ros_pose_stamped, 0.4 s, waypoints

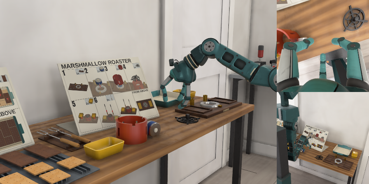R 450 104 127, 33 -2 -94, -68 -70 -22, 57, tips 0 -38 153, 32 18 153, -32 18 153. Base. Camera -350 1051 408, 72 -67 -20, -68 -73 0
pose: {position: {x: 0.4500, y: 0.1044, z: 0.1269}, orientation: {x: -0.909, y: 0.382, z: -0.159, w: 0.054}}
gripper: {position: 0.0575}
thumb: {thumb_x: 0.0000, thumb_y: -0.0376, thumb_z: 0.1527}
index: {index_x: 0.0318, index_y: 0.0184, index_z: 0.1528}
middle: {middle_x: -0.0319, middle_y: 0.0184, middle_z: 0.1528}
base: {forward: 0.0000, left: 0.0000, turn_left: 0.000}

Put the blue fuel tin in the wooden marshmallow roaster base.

pose: {position: {x: 0.4290, y: 0.1428, z: 0.1077}, orientation: {x: -0.929, y: 0.177, z: -0.322, w: -0.043}}
gripper: {position: 0.0645}
thumb: {thumb_x: 0.0000, thumb_y: -0.0402, thumb_z: 0.1523}
index: {index_x: 0.0352, index_y: 0.0204, index_z: 0.1527}
middle: {middle_x: -0.0353, middle_y: 0.0204, middle_z: 0.1528}
